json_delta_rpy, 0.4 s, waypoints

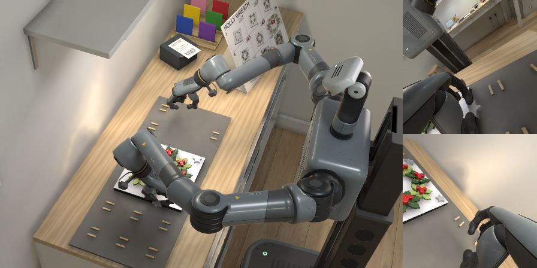R 574 -213 99, 0 0 -100, 98 20 0, 16, tips 17 24 108, 26 68 109, 6 44 74, -13 40 66. L 536 169 46, 1 0 -100, 99 15 1, 5, tips 17 -30 107, 25 -58 109, 6 -44 64, -13 -42 57. Base. Camera 241 1154 1486, 12 -67 -73, -96 -26 7

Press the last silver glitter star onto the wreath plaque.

{"right": {"position": {"x": -0.1, "y": 0.1, "z": -0.3}, "thumb": {"thumb_x": 0.0, "thumb_y": -0.5, "thumb_z": -0.4}, "index": {"index_x": 0.2, "index_y": 0.0, "index_z": 0.0}, "middle": {"middle_x": 0.0, "middle_y": 0.0, "middle_z": -0.3}, "ring": {"ring_x": -0.1, "ring_y": 0.3, "ring_z": -0.3}}, "left": {"position": {"x": -35.1, "y": -26.4, "z": 1.6}, "rotation": {"roll": -0.2, "pitch": 0.0, "yaw": 41.8}, "grip": 0.00, "thumb": {"thumb_x": 1.4, "thumb_y": -5.3, "thumb_z": -2.0}, "index": {"index_x": -0.5, "index_y": 6.2, "index_z": -3.7}, "middle": {"middle_x": 0.0, "middle_y": -0.5, "middle_z": -0.4}, "ring": {"ring_x": 0.0, "ring_y": -0.9, "ring_z": -0.8}}}
